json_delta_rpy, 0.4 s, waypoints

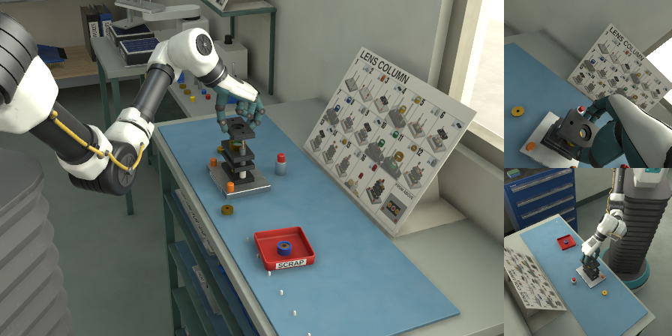R 563 -321 1025, 0 0 -100, 64 -76 0, 45, tips 15 16 124, 24 76 125, 6 76 126, -10 43 56, -22 42 51. Base. Camera -526 -709 1593, 82 27 -51, 31 -95 1

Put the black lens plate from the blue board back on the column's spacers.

{"arm": {"position": {"x": 0.1, "y": -0.3, "z": -5.7}, "grip": 0.31, "thumb": {"thumb_x": 1.7, "thumb_y": 20.4, "thumb_z": -3.9}, "index": {"index_x": -0.8, "index_y": -10.4, "index_z": -1.2}, "middle": {"middle_x": -0.2, "middle_y": -10.5, "middle_z": -2.5}, "ring": {"ring_x": -0.2, "ring_y": 0.2, "ring_z": -0.3}, "little": {"little_x": 0.6, "little_y": -0.4, "little_z": 0.3}}, "base": {"forward": 0.0, "left": -0.1, "turn_left": 0.0}}
